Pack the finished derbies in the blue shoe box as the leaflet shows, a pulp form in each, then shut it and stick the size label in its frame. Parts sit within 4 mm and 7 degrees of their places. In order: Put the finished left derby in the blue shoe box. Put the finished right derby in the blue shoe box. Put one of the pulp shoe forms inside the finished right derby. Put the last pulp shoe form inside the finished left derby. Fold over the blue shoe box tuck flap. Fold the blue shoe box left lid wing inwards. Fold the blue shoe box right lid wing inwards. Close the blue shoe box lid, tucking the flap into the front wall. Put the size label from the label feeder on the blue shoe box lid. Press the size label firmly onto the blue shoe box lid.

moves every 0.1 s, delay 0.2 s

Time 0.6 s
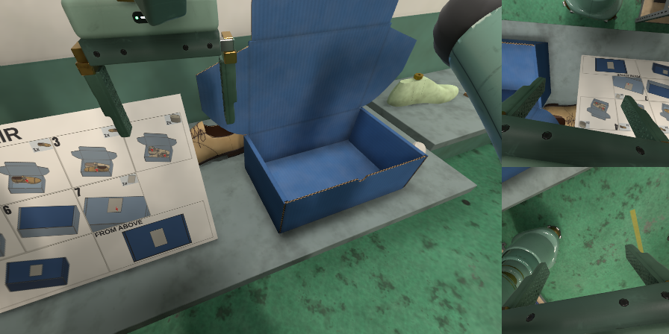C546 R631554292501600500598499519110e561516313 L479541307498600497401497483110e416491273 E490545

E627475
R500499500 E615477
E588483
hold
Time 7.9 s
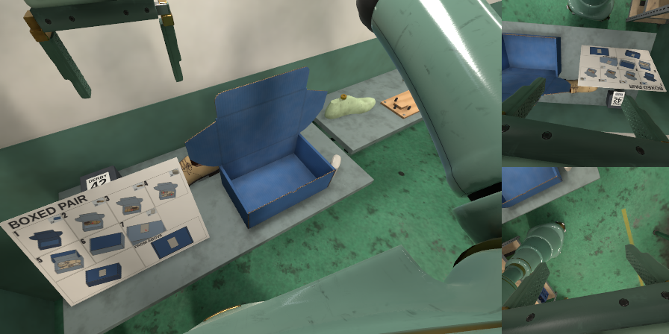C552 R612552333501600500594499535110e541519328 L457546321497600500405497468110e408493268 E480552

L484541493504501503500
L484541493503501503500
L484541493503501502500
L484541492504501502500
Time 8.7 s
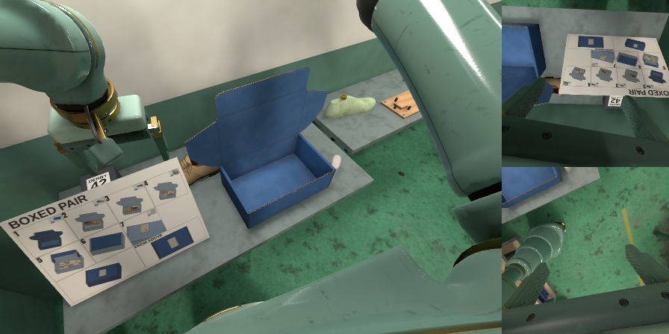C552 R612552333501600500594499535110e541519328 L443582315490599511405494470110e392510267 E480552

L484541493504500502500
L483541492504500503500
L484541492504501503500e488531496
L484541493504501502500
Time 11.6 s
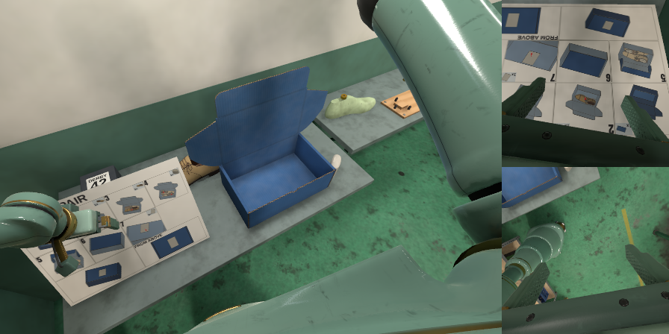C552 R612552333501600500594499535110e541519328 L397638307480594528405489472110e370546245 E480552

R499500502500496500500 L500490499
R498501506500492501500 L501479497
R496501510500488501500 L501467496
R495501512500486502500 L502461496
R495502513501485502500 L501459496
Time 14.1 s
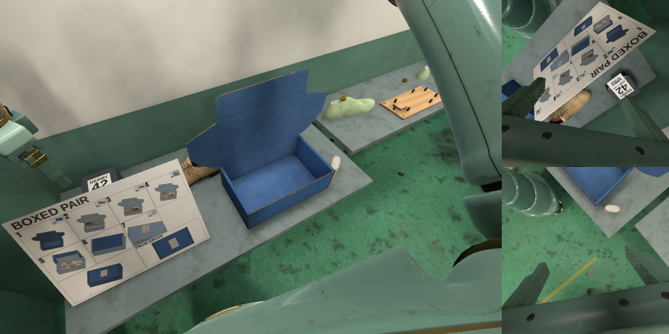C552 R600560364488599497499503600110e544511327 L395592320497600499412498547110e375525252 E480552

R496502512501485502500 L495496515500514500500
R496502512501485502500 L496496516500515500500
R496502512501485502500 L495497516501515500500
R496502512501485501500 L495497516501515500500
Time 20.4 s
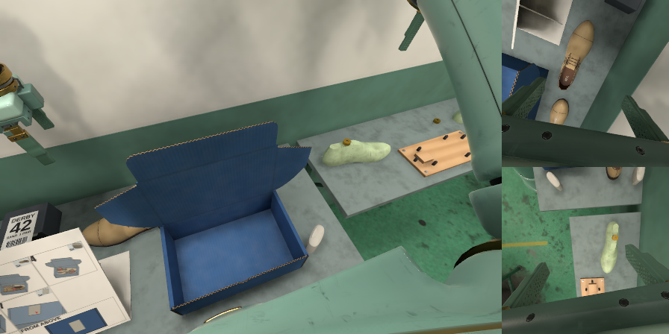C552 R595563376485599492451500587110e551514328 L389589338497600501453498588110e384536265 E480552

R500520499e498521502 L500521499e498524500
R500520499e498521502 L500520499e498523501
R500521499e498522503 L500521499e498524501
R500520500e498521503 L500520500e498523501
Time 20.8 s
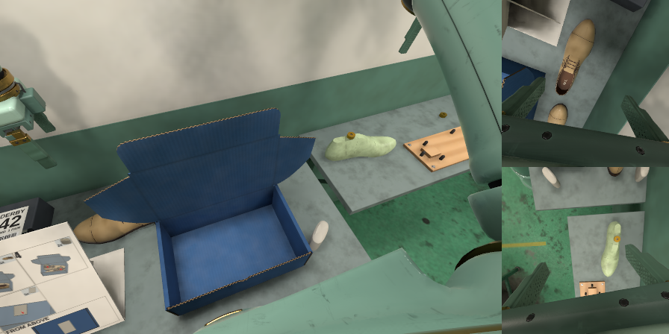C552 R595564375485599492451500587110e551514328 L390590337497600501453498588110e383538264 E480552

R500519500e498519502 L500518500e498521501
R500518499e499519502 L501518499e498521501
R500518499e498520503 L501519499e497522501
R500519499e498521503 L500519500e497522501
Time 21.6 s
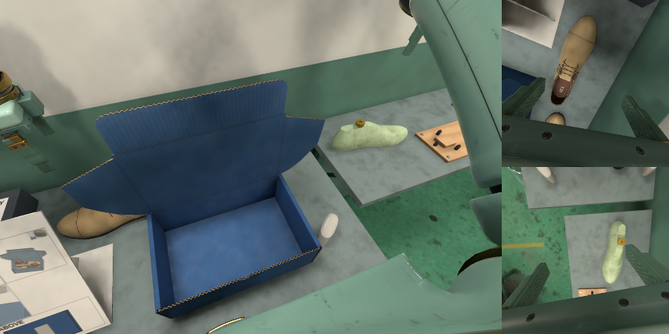C552 R596564371485599492451500587110e550514327 L391590334497600501453498588110e382539261 E480552

R501517499e497520504 L500518499e496522501
R500513499e498516503 L500513500e496519501
R500507499 L501507499
hold
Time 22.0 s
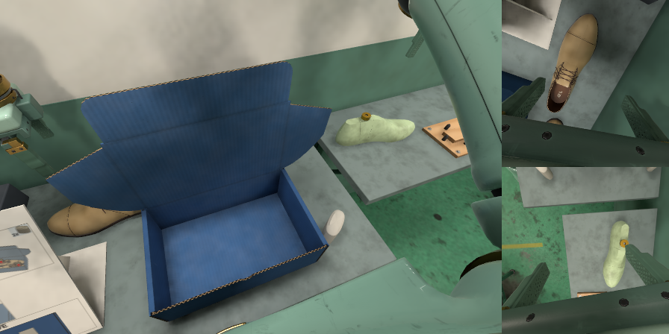C552 R597564369485599492451500587110e549514326 L392590332497600501453498588110e381540259 E480552

L500499499
hold
hold
hold
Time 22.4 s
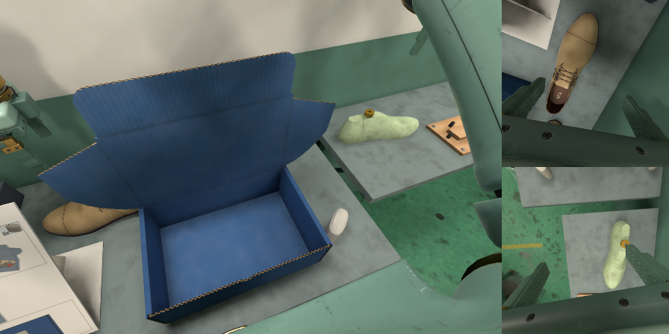C552 R597562368485599492451500587110e549513326 L392588331497600501453498588110e380540259 E480552

hold
Le499491500
R500500499 Le499481499
Le500476499
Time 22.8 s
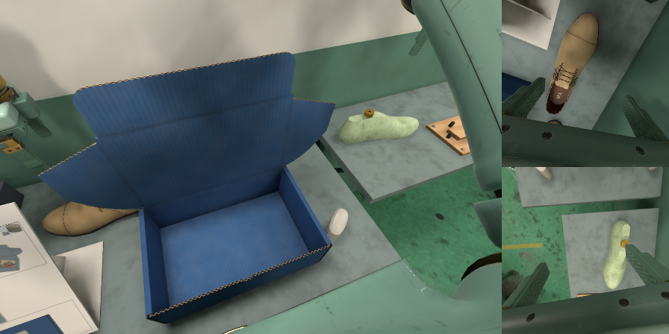C552 R597562368485599492451500587110e549513326 L392589331497600501453498588110e380540259 E480552

Le502475500
Le504476501
Le505475501
Le507476502
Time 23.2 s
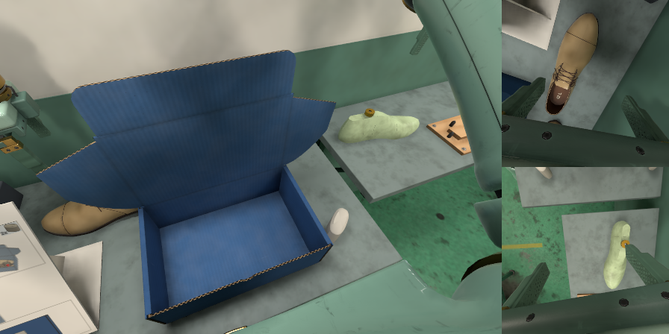C552 R597562368485599492451500587110e549512325 L392588331497600501453498588110e380530258 E480552

Re500502500 Le508477503
Le510476503
Le509483503
hold
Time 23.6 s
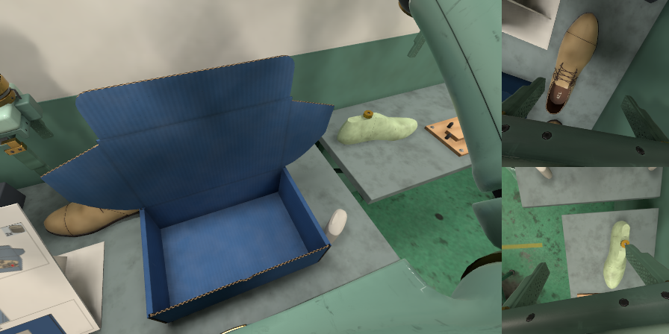C552 R597563369485599492451500587110e549513326 L392589331497600501453498588110e383521260 E480552

hold
hold
hold
L501501500500500500491
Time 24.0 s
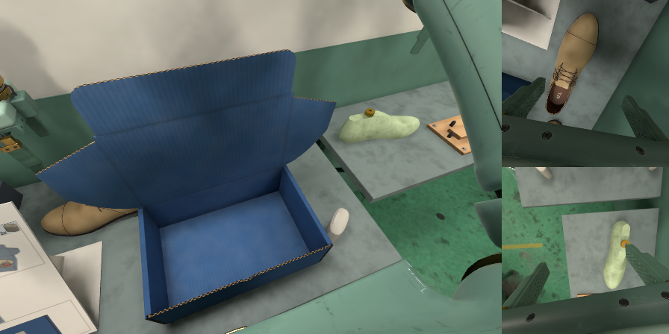C552 R597561368485599492451500587110e549512326 L392588331497600501453498588110e386515260 E480552

L505505500500501500500
L511510501501502500482e498511503
L517517503501504501500e497519504
L520521504501504501484
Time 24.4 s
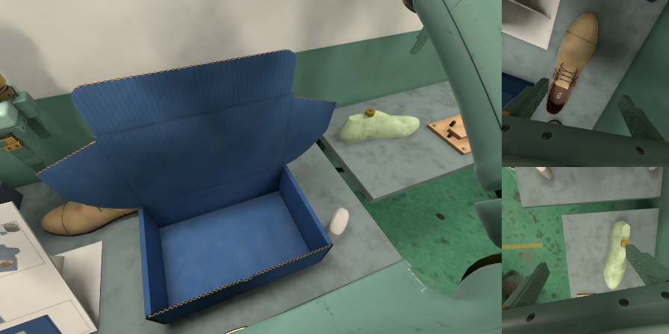C552 R597562368485599492451500587110e549512325 L392588331497600501453498588101e386515260 E480552

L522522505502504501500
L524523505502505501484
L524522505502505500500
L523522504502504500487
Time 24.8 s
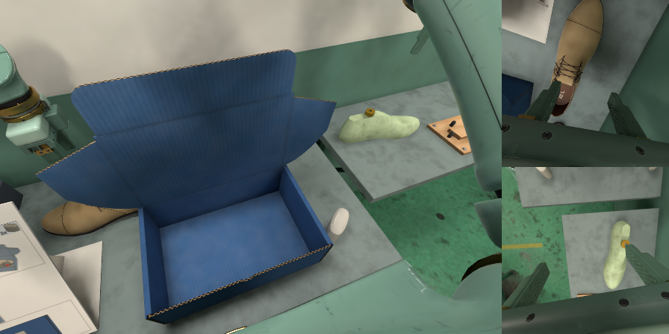C552 R597561368485599492451500587110e549512325 L401597332496600503458496591069e386522263 E480552

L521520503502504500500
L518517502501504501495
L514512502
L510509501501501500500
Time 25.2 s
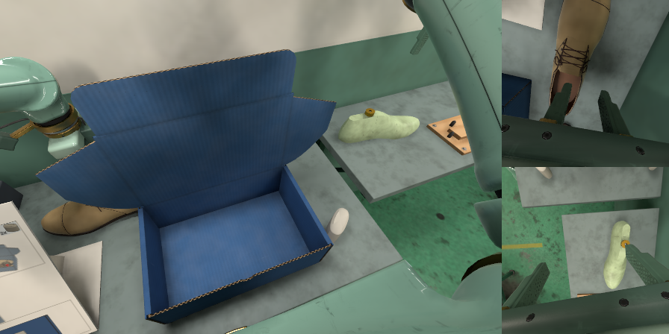C552 R597561368485599492451500587110e549512325 L410605334496600505464494593040e389526267 E480552

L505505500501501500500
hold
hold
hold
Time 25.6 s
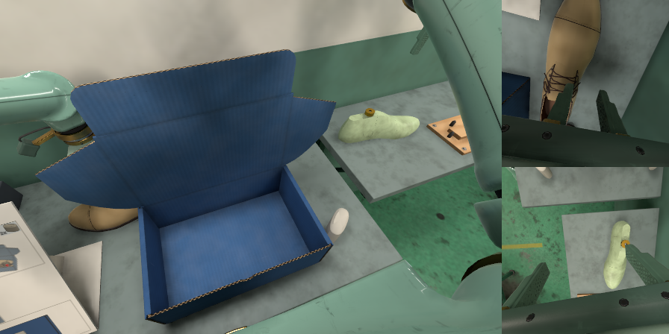C552 R597562368485599492451500587110e549512325 L415610335495600506467492594035e391529269 E480552

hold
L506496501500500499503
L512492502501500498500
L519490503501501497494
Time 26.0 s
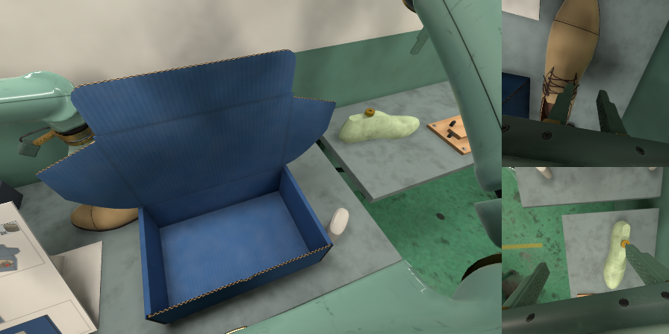C552 R597562368485599492451500587110e549512325 L415610335495600506467492594035e391529269 E480552

L523490504501501497500
L526494504501501497500
L526500504501501497500
L522507503
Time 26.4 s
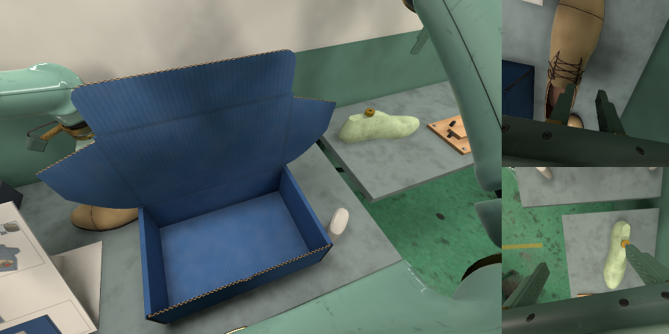C552 R597561368485599492451500587110e549512326 L422607337499600508468492594032e393527271 E480552

L517511503501500498500
L510516501
L505518501
L502516500e505507504
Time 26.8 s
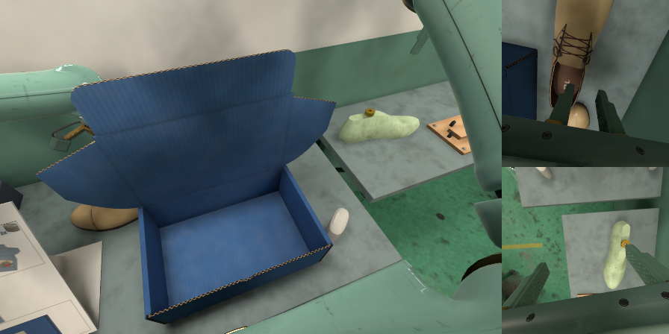C552 R597562368485599492451500587110e549512325 L431609338502600509468492594032e397529274 E480552

L501510500
L500505499
hold
hold
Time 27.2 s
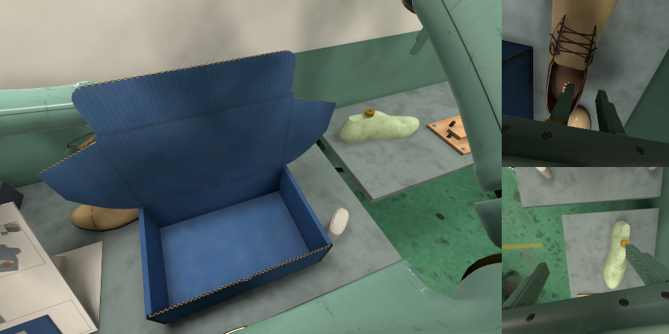C552 R597562368485599492451500587110e549512326 L433616339503600509468492594032e398533275 E480552

L500499500
L500500500
L500503500
L500508500500501500503
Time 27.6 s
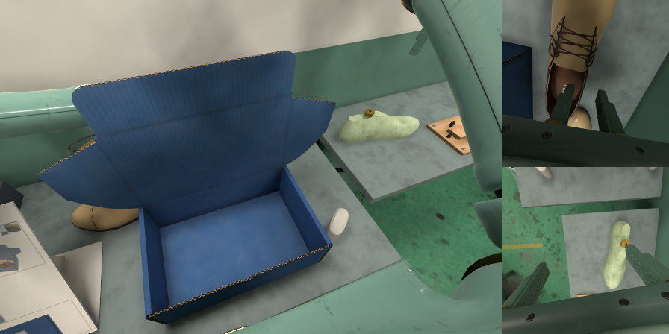C552 R597562368485599492451500587110e549512326 L433617339503600509468492594032e398533275 E480552

L501513500
L501516500500500501493
L501517500
L500517500500500500492
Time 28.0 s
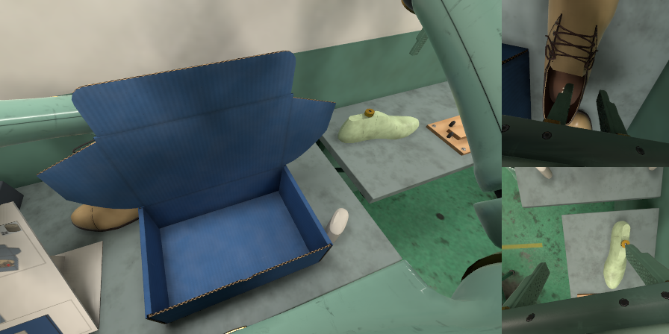C552 R597562368485599492451500587110e549512326 L433621339503600509469492595035e399536276 E480552

L500516500500500500500
L501514500
L501510500
L501507500
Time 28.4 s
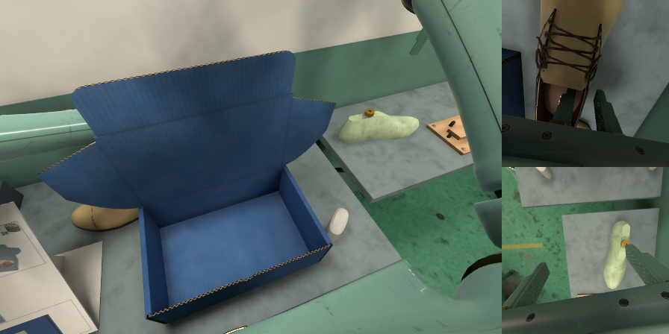C552 R597562368485599492451500587110e549512326 L433628339502600508469493595027e401541277 E480552

hold
hold
hold
L499499500501500500473
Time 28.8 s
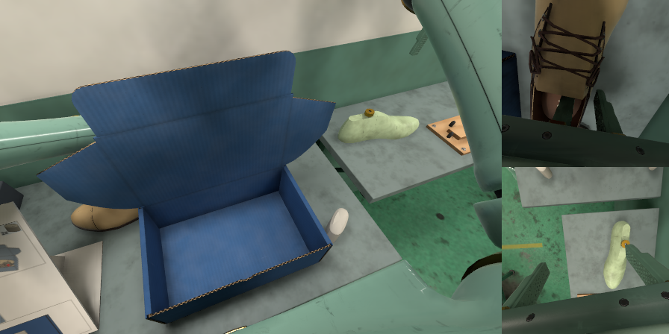C552 R597562368485599492451500587110e549512326 L433631339502600509469492595027e402543277 E480552

hold
hold
hold
L501500499
L501500499499500500500
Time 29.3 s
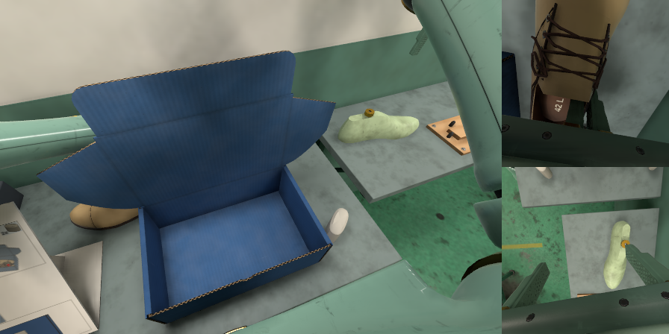C552 R597562368485599492451500587110e549512326 L433631339502600510469491595006e401543277 E480552

hold
hold
L500493499
L498486499
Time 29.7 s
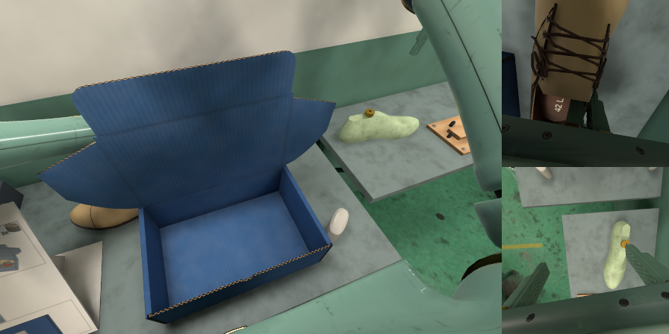C552 R597562368485599492451500587110e549512326 L433631339502600510469491595006e401543277 E480552

L495476499
L494470498e495480497
L491467498499500501500
L489469497
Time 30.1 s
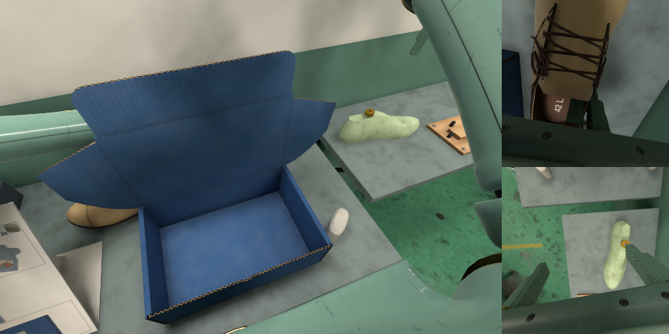C552 R597562368485599492451500587110e549512325 L433627339502600509469492595006e400540276 E480552

L486472494
L484473494
L484473493
L484473493e491483490
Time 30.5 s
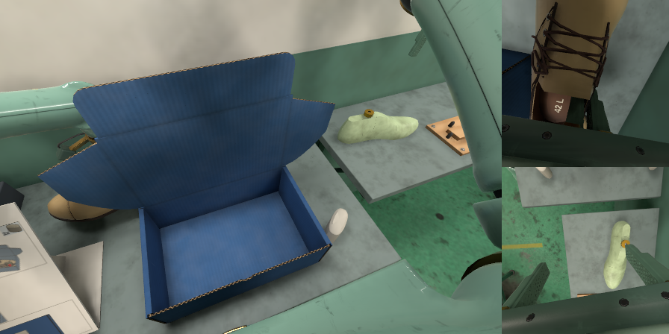C552 R597563368485599492451500587110e549513326 L428614338502600509469492595006e395533273 E480552

L483473493499500501500
L483474493
L483475493
L483474495
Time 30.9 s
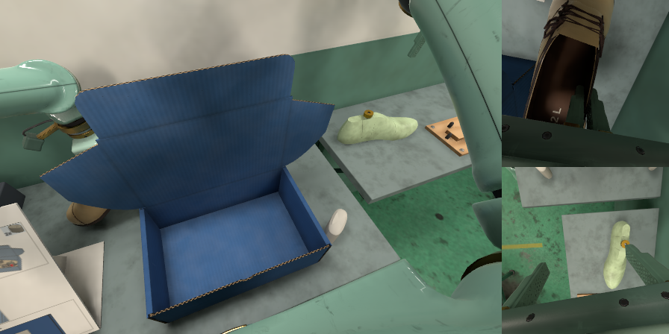C552 R597564369485599492451500587110e549514326 L421604336502600509468492595006e390527268 E480552

L485475495
L487478494
L490483495
L493488497
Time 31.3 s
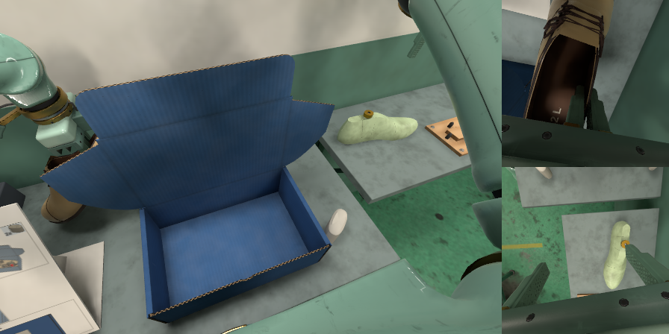C552 R597564369485599492451500587110e549514326 L414595334502600509468492595006e386523263 E480552

hold
hold
L500498499
L500498499499500501500
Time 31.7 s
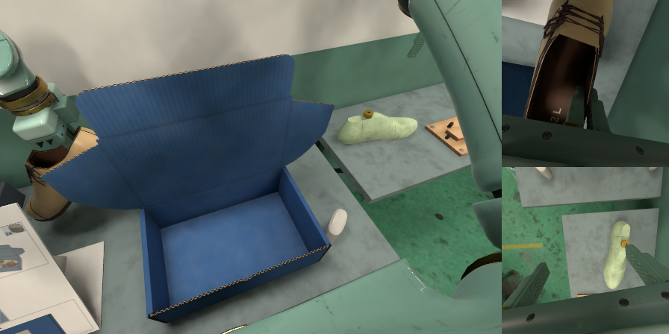C552 R597564369485599492451500587110e549514326 L411590333502600509468492595006e384521261 E480552

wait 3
L501498499499500501500
L497493497
L492485495499502502500
L485475492499503502500
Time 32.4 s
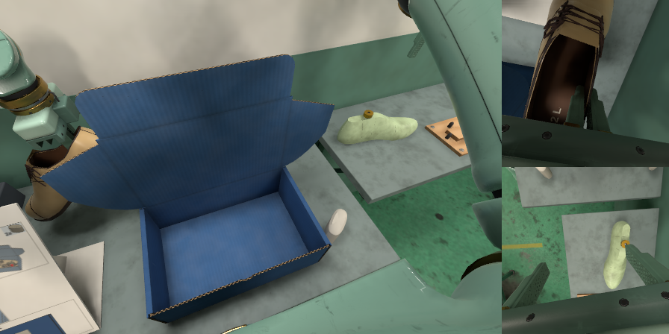C552 R597564369485599492451500587110e549514326 L411590333502600508468493595006e385521261 E480552

L479467490499504503500
L476462488500505503500
L475461487500505503500
L475461487499505503500
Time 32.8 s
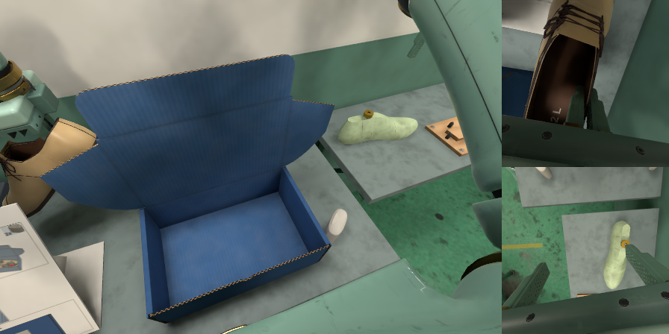C552 R597564369485599492451500587110e549514326 L405581330500600508472493596006e383517257 E480552

L475461487499505503500
L477465486500507504500
L481471485500510505500
L485477483500514505500
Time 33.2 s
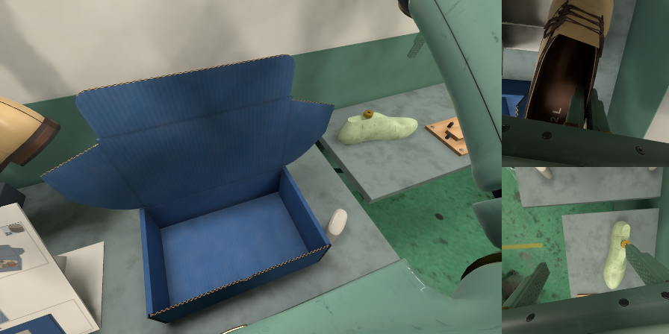C552 R597564369485599492451500587110e549514326 L395565325498600508480492598006e380511250 E480552

L488482482500516505500
L490485482500517506500
L491485482500517506500
L492485482500517506500
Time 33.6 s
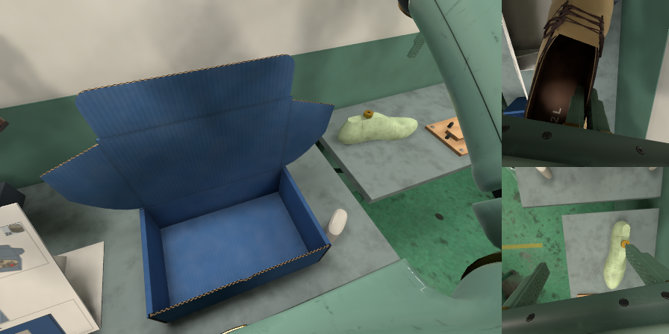C552 R597564369485599492451500587110e549514326 L388556318493599510499490599006e376509242 E480552

L491485482501517506500
L491485482501517506500
L491485482500517506500
L492485482500517506500
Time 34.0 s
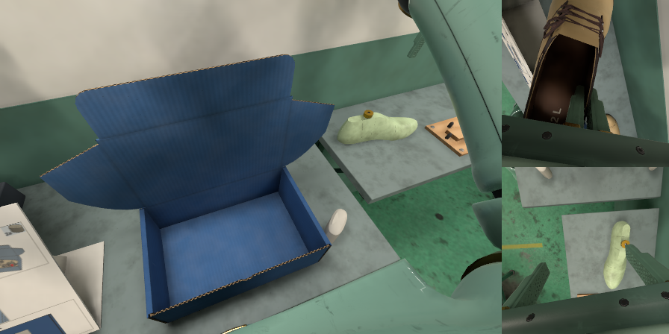C552 R597564369485599492451500587110e549514326 L384550311488598514525489596006e373509234 E480552

L492485482501517506500
L494488481502516505500
L496492482502516504500
L499495482502517504500
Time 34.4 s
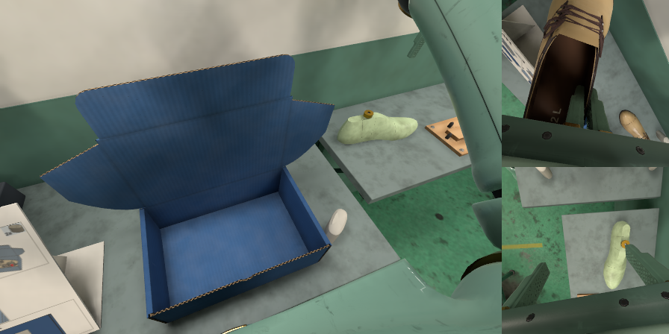C552 R597564369485599492451500587110e549514326 L381545304485597519550491586006e370511226 E480552

L501497482503518503500
L502498482503517503500
L502498482503517503500
L501497482503517503500
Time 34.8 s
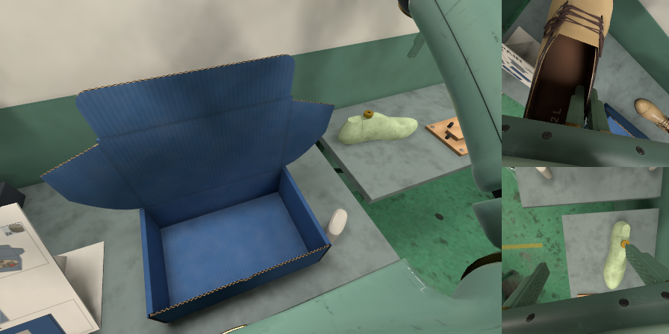C552 R597564369485599492451500587110e549514326 L380543296487596526571490570006e367516217 E480552

L501498482503517503500
L501498481503517503500
L502498481503517503500
L502497482503516502500
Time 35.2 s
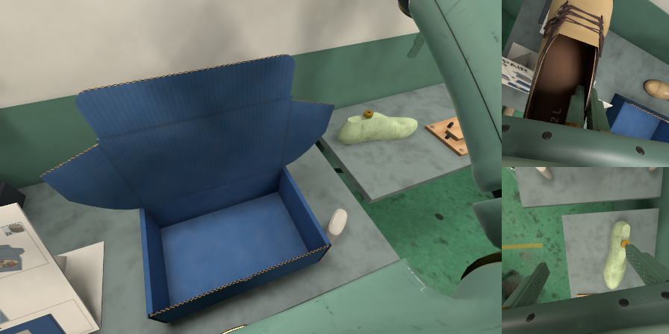C552 R597564369485599492451500587110e549514326 L381543289492594533586490549006e365521208 E480552

L502498485503514502500
L501498488503511502500
L501498491502508502500
L501498494502505501500
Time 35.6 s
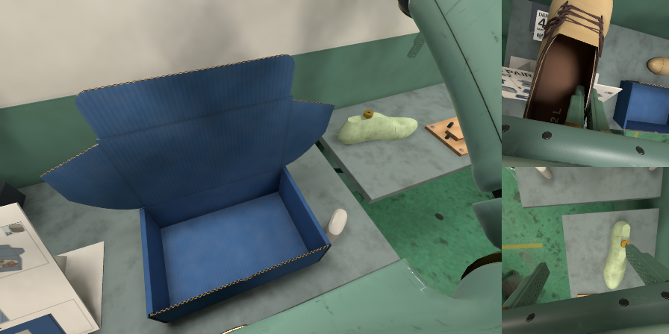C552 R597564369485599492451500587110e549514326 L382542281499593538596490527006e365526200 E480552

hold
L500498499
L500498500502500501500
hold
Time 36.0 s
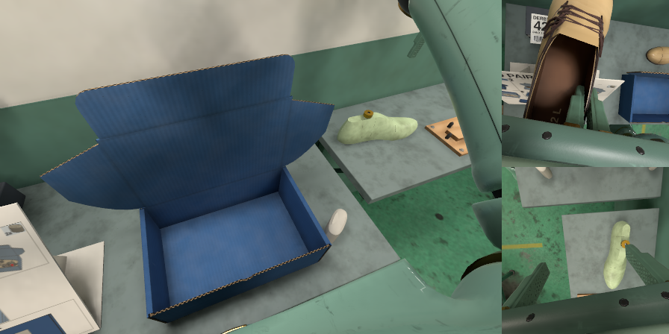C552 R597564369485599492451500587110e549514326 L382543278501592539598491518006e365528197 E480552

hold
Le499506503
hold
Le499508505
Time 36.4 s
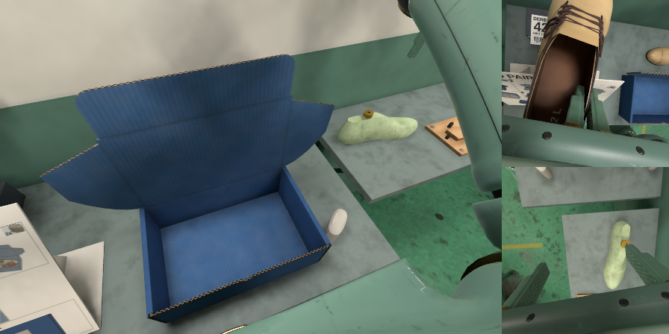C552 R597564369485599492451500587110e549514326 L382543278501592540598491518006e365528197 E480552

hold
Le498507504
L501496499
Le498507504
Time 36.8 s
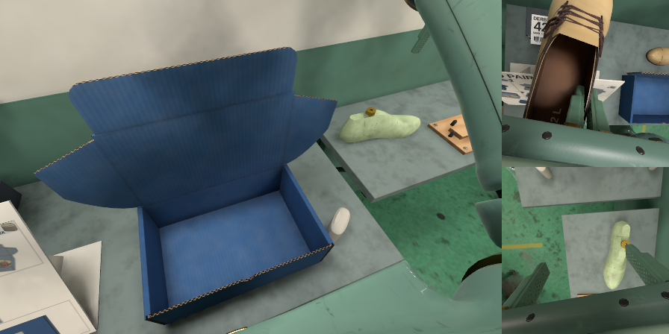C552 R598560368485599492451500587110e550511325 L382539278501592539598491518006e365528198 E480552

hold
Le498509506
Re500496500
Le498510508
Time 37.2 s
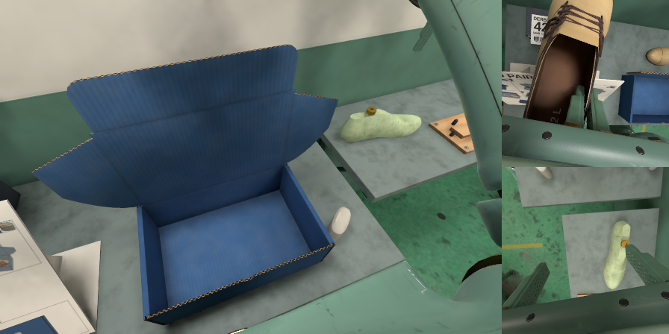C552 R598560367485599492451500587110e550511325 L383538277501592540598491518006e365529200 E480552

Le498514511
Re499500501 Le498517512
L502497499502504501500
L506499495502508501500
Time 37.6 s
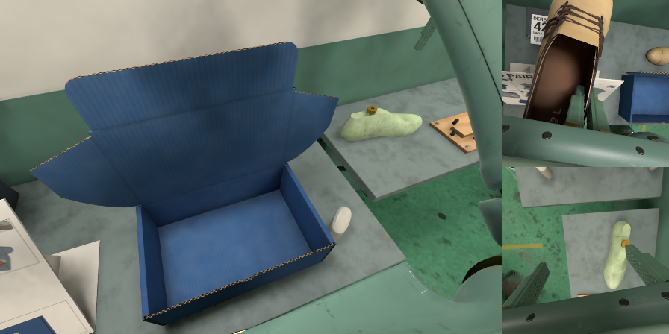C552 R598558367485599492451500587110e550509325 L383537277501592539598491518006e364531203 E480552

L510500490502512501500
L512499491502515500500
L513500490502517500500
L513499489502517501500
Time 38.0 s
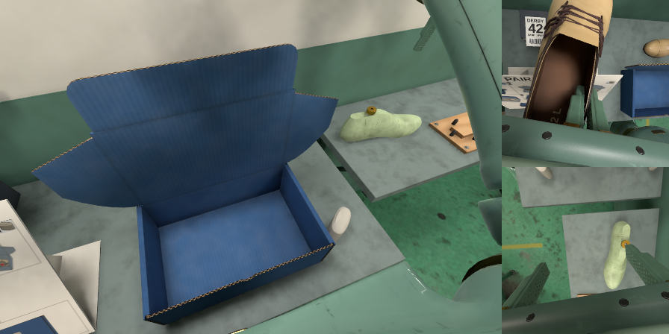C552 R598559367485599492451500587110e550510325 L385538275505591540599491507006e364535202 E480552

L514499488502517501500
L513500489502517500500
L512500489502517500500e503494486
L512500489502516500500e503492485
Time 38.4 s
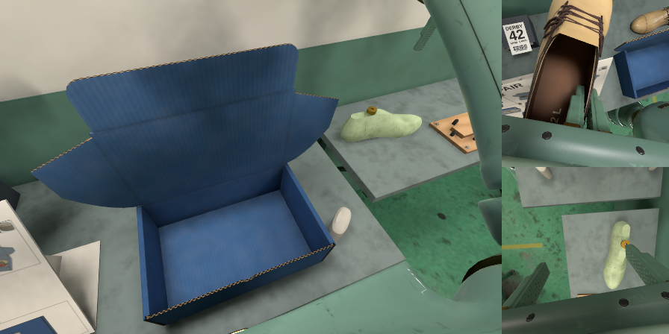C552 R598559367485599492451500587110e550510325 L390539271516591538598491481006e365535197 E480552

L513500489502516500500e504489484
L513500489502517500500e504488485
L514500489502517500500e505487486
Re499503501 L515501490502516500500e507481483
